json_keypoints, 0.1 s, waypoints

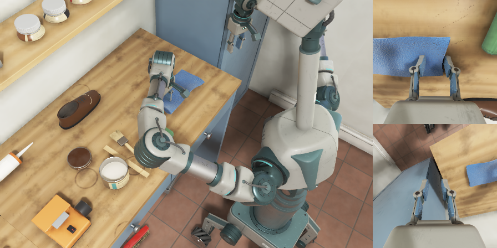R 459 -187 139, 0 0 -100, 30 95 0, 30. L 548 124 19, 1 -2 -100, -4 100 -2, 43. Camera 23 733 1052, 32 -47 -82, -78 -62 5
{"right": {"points": [458.8, -187.0, 259.4, 451.4, -210.5, 139.3, 466.5, -162.7, 139.5]}, "left": {"points": [546.9, 126.8, 139.4, 546.6, 155.8, 18.8, 548.9, 92.9, 20.1]}}

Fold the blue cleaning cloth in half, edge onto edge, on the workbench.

{"right": {"points": [459.9, -186.6, 259.4, 452.6, -209.1, 139.1, 468.4, -161.4, 139.7]}, "left": {"points": [547.6, 111.9, 135.4, 546.8, 132.3, 15.4, 548.7, 91.0, 15.5]}}
